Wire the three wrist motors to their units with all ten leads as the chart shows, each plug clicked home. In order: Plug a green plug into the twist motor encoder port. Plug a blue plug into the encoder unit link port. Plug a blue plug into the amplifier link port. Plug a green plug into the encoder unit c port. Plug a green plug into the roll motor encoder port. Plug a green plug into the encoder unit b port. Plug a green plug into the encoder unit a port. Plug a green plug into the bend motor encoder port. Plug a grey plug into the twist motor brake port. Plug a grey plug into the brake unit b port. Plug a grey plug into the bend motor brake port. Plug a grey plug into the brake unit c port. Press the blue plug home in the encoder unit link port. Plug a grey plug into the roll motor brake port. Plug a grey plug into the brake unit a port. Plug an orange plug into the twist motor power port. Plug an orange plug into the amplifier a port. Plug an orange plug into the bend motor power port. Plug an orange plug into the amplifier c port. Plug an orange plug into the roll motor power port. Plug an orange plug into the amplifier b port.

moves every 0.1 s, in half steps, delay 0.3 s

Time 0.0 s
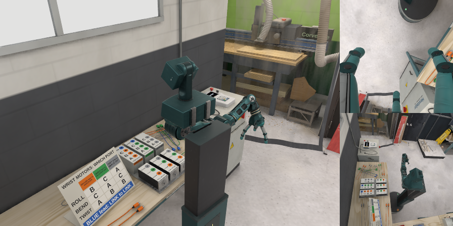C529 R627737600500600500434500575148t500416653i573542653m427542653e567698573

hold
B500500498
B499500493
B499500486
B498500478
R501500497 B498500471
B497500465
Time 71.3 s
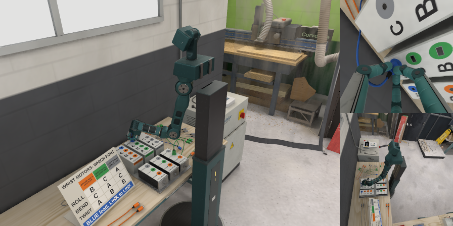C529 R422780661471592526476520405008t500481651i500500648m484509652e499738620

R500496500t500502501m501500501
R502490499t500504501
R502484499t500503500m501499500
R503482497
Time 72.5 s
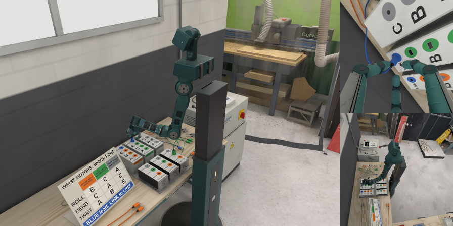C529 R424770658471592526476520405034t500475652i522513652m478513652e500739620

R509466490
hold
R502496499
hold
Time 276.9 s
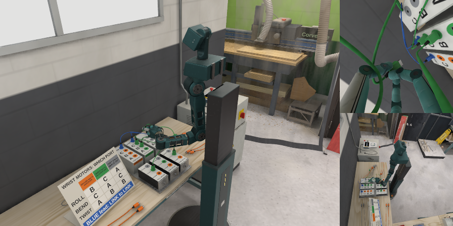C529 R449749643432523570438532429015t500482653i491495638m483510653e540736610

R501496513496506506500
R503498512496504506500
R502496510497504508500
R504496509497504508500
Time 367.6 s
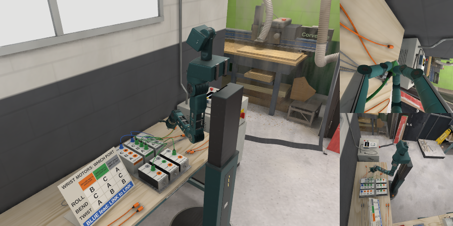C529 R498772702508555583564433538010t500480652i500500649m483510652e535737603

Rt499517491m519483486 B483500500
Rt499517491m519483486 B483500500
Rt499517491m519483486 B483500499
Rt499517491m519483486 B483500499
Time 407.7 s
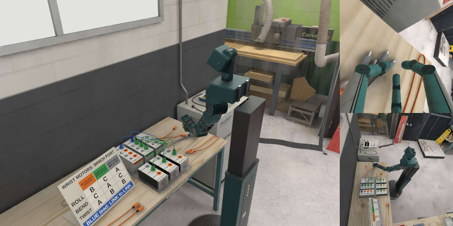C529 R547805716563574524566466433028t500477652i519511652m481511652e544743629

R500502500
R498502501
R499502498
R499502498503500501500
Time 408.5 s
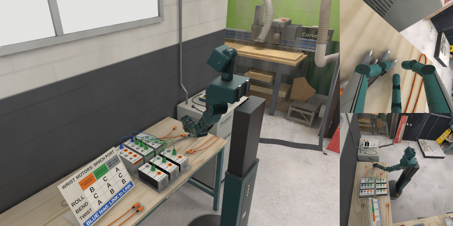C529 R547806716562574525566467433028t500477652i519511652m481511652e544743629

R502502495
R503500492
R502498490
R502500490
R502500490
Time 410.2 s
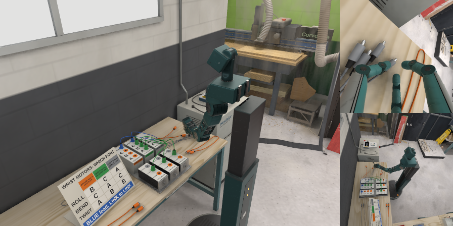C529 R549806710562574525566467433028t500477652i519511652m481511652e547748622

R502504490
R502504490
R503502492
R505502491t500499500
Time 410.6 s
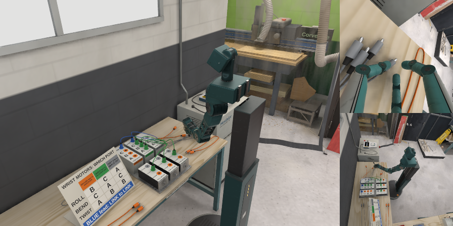C529 R549806708562574525566467433028t500477653i519511652m481511652e547749620

R505504491
R505504491
R500500500
hold
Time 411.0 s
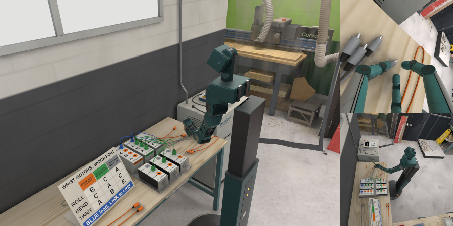C529 R550807706562574525566467433028t500477653i519511652m481511652e548750618

R499502503
hold
hold
Rt500499500
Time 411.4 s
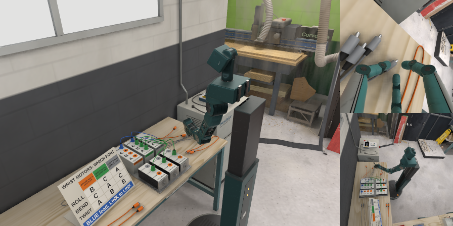C529 R550807706562574525566467433028t500477653i519511652m481511652e548750618

hold
R499502503500504496500
R496502506501508491500
R492500506502508488500
R491500504504508488500t500501500
R493500505504508490500
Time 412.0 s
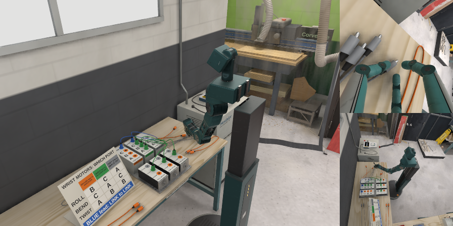C529 R550807706563573524565466432029t500477653i519511652m481511652e548749619

R493500505504508490500
R492500506504510490500
R492502506502510488500
R493502505501506493500
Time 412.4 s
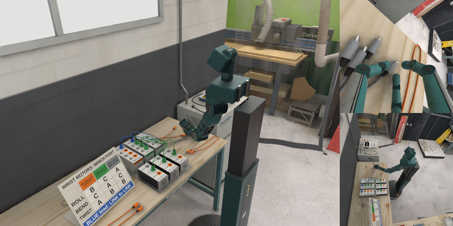C529 R549807707571567522558463427028t500477653i519511652m481511652e544747623

R498502501
R499504498
R501504497
R500504500
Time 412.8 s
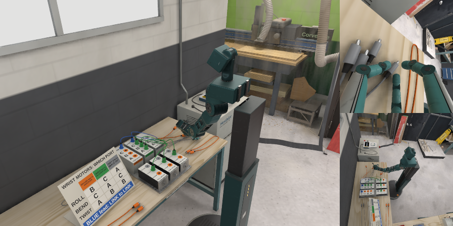C529 R548807708577562518550460423028t500477653i519511652m481511652e539742628

hold
R499502503
R500502500
R500504500
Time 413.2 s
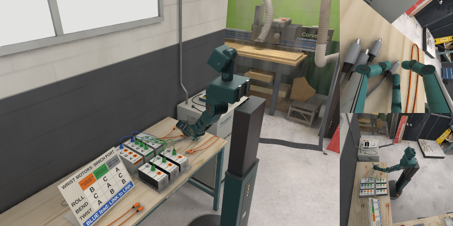C529 R548808708577562518550461423028t500478653i519511652m481511652e539742628

hold
R500502500
R502504499
hold
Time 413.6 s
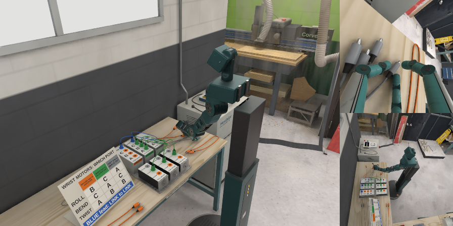C529 R548809708576562518550461423028t500478653i519511652m481511652e539742628

R502504499t500499500
R500500500
Rt500498500
Rt500498501
hold
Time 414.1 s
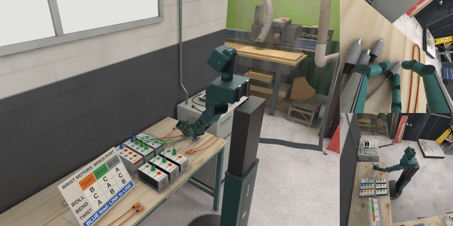C529 R548809708576562519550461423028t500478652i519511652m481511652e539742629

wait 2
Rt500501500i499500500m501499500
R499500498t500505498i494496497m507496497
Rt500511495i486492493m514492493
R497500499t500516493i480488489m520489489
Rt500510496i488493494m512493494
Rt500511495i491495495m514492492
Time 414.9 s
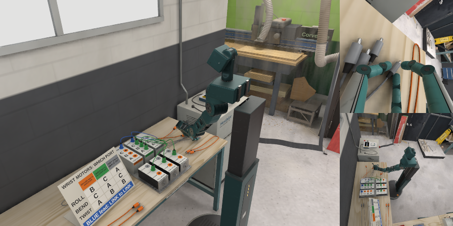C529 R548809708576562518550461423021t500481651i516509651m484509651e539742628

R500502500t500505498i502501502m509495495
Rt500502499i506503504m506497497
Rt500505498i503502502m509495495
Rt500507496i498499499m511494493
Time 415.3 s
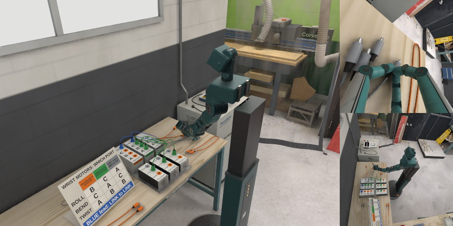C529 R547809708576562518550461423002t500486649i501501643m488507650e539742628

Rt500509495i495497496m513493492
Rt500510495i494497496m514492491
R500502500
Rt500511495i495497497m517490489
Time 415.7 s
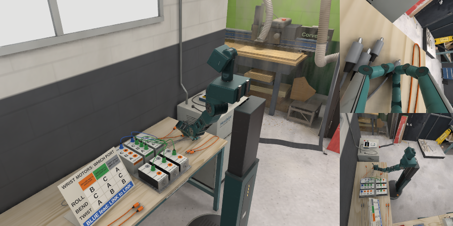C529 R547809708576562518550461423004t500486649i503502645m489507649e539742629

Rt500513493i493496495m519489486
Rt500514493i492495494m520489486
hold
Rm520488485
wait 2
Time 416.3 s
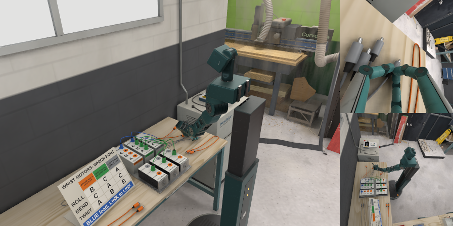C529 R547809708577562519550461423002t500487649i501501644m489507650e539742629

hold
R500494500
R500486500
R500480500
R500482500
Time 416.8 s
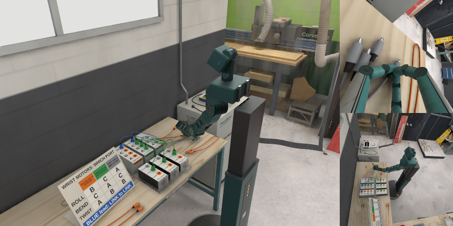C529 R547809708576562518550461423002t500487649i501501643m489507650e538742629

R500488500t500510494i495498496m518490487
Rt500506497i499501500m514492491
Ri499501500
Ri499501500
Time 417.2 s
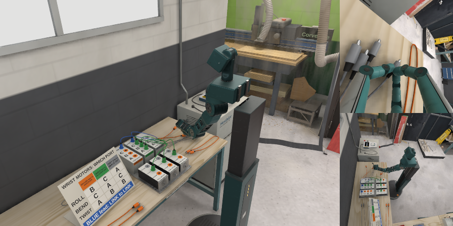C529 R547806708576562518550461423002t500487649i501501643m489507650e539743627

Rt500510497i496499499m516491491
hold
hold
hold
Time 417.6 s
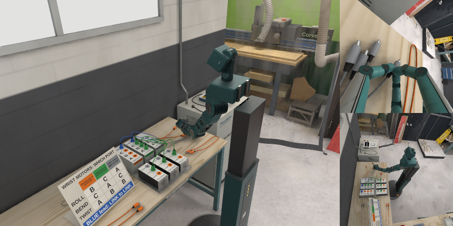C529 R547805708576562518550460423002t500486650i501501644m489507650e539743627

Rt500510495m517491489
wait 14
Ri497499498m518491488
Ri497499498m518491488
Ri497499498m518491488
Ri497499498m518491488
Ri497500498m518491488
Ri497500498m518491488
Ri497500498m518491488
Ri497498498m518491489
Rt499504498i503502502m511495494
Rm511495493
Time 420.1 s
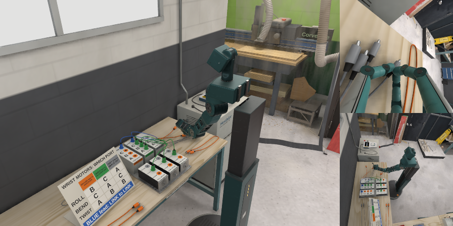C529 R547805708576562518550461423002t500487651i501500644m489507651e539743627

Rm511495494
Rm511496494
R500502500t499506497m511496494
R500506500m511496494
R500506500m511496494
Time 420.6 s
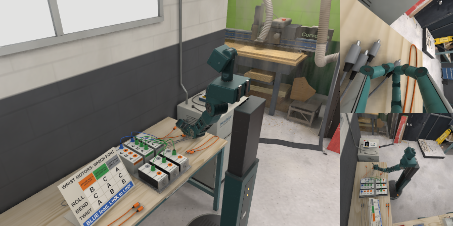C529 R547805708576562518550461423004t500486651i503502646m489506651e539743627

R500506500m511496494
R500506500m511496494
R500506500m511496494
R500506500m511496494
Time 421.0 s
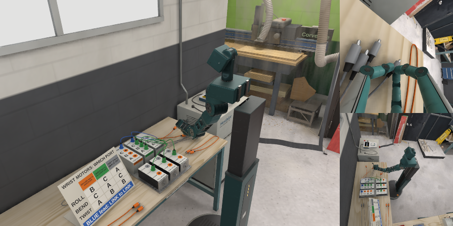C529 R547806708577562518550461423004t500486651i504502646m489506651e539743627

R500506500m511496494
R500506500m511496494
R499506498m511496494
Rm511496494
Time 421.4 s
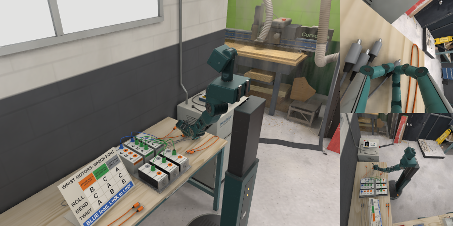C529 R547808708577562518550460423004t500486651i504502646m489506651e539742628

Rm511496494
Rm511496494
Rm511496494
Rt500504498m508497495
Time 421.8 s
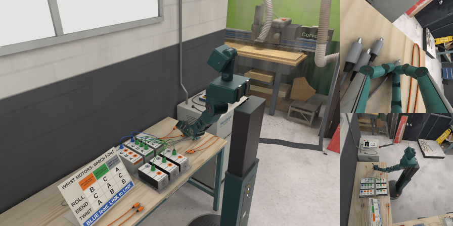C529 R547809708576562518550461423004t500486651i504502646m489506651e539742628

Rt500501500m503499499
Rt500499500m499500500
Ri501501500
hold
hold
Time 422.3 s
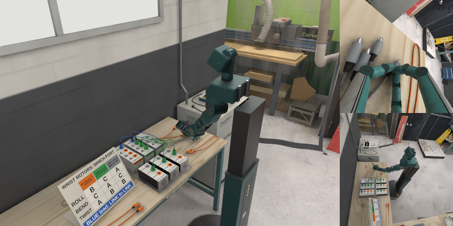C529 R547809708576562519550461423005t500485651i504502646m488507651e539742628

hold
hold
R501500502500498500500
R501500502500494500500
R501500502499494498500
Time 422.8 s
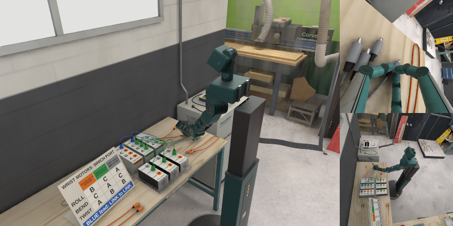C529 R547809708576562518550461423007t500484651i505503646m488507651e539742628

R501502502
hold
R501502502
R501504502m499500500
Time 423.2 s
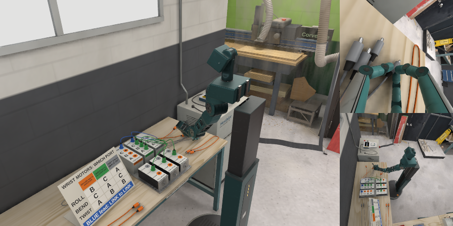C529 R547809708576561521552460425007t500484651i505503646m488507651e539743627

hold
R500500500
hold
hold
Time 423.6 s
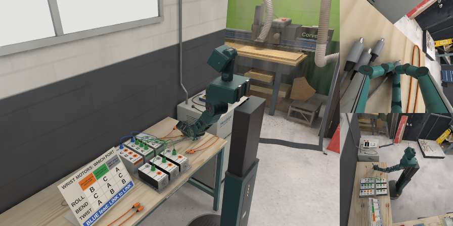C529 R547809708576561521552460425007t500484651i505503646m488507650e539742628

hold
hold
hold
Rt500500499
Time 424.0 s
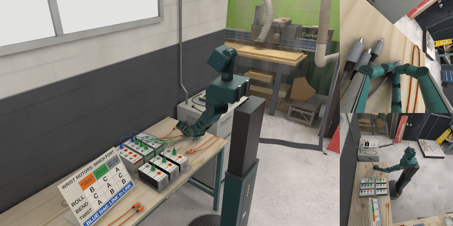C529 R547809708576561521552460425007t500484651i505503646m487507650e539743627

Rt500496500i503502501m497502501
Rt500495500m496502501
Rm496502501
Rt500499500i501501500m498501500
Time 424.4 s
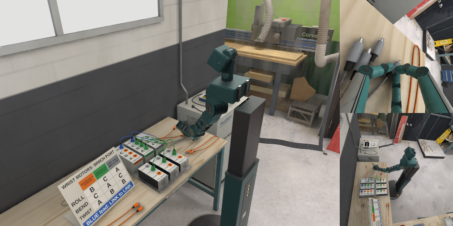C529 R547809708576561521552460425007t500484651i505503646m487507650e539743627

Rt500500501i505503502m499501500
Rt500500501i508505504m499501501
Rt500499501i509505504m498501501
Ri507504503
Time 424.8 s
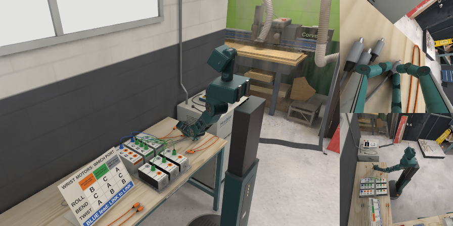C529 R547809708576561521552460425015t500480651i508504647m484510651e539743627

hold
Rt500499500
hold
Ri501501501
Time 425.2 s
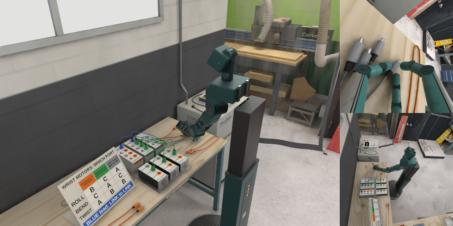C529 R547809708576561521552460425024t500479652i517510651m482510652e539743628

hold
R501500502
hold
R502500504
R503500503
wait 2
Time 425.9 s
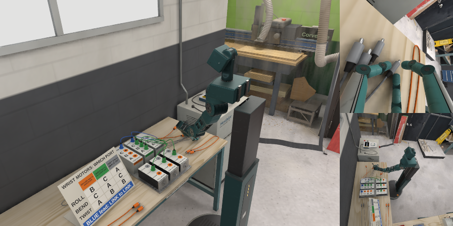C529 R548809709576561521552460425026t500478652i519511653m482511652e539742628

R500502500
R500504500
hold
R500504500t500499501
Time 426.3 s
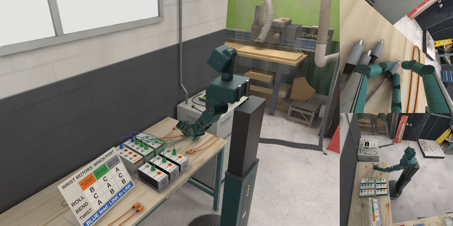C529 R548809709576561521552460425026t500478652i519511653m482511652e539742628

hold
R500500500
Rt500497502
hold
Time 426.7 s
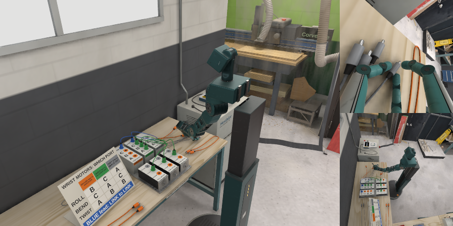C529 R548809709576561521552460425025t500480652i519511653m482511652e539742629

hold
Rt500497501
hold
Rt500499500
R500502500i499499500m501499500
R499504498t500502500i497498500m502499500
Rt500502499i497498498m503499499
R499504498t500507497i491495495m508495496
R499504498t500512495i484491492m515491492
